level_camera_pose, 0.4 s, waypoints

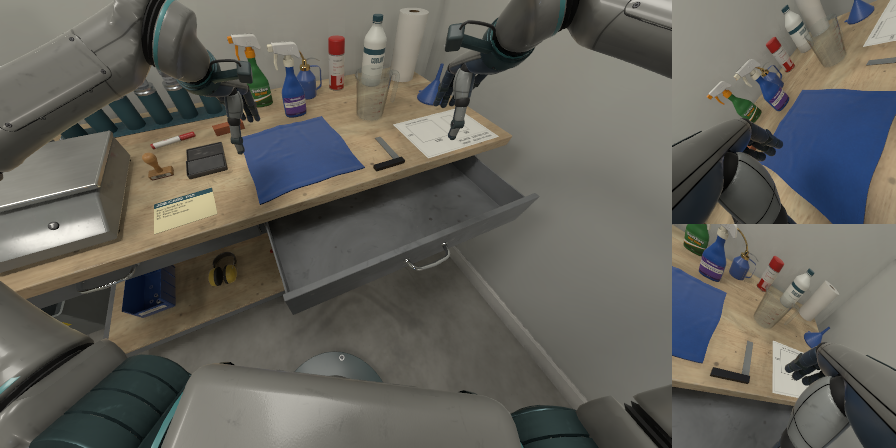R 220 239 440, 0 100 0, 5 0 100, 93, tips 15 -10 122, 21 103 119, 4 105 123, -13 105 119, -28 101 98. L -190 276 447, 0 100 0, -5 0 -100, 93, tips 15 10 122, 21 -103 119, 4 -105 123, -13 -106 119, -28 -102 98. Camera 610, 0 81 59, 100 0 0
R555560360500600500505500600093t500500500i500500500m500500500r500500500l500500500 L452569362500600500495500400093t500500500i500500500m500500500r500500500l500500500

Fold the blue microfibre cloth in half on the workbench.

R550562363500600500505500600088t500506500i500495502m500494500r500494500l500496502 L453571361500600500501500400088t500494500i500505502m500506500r500506500l500504502
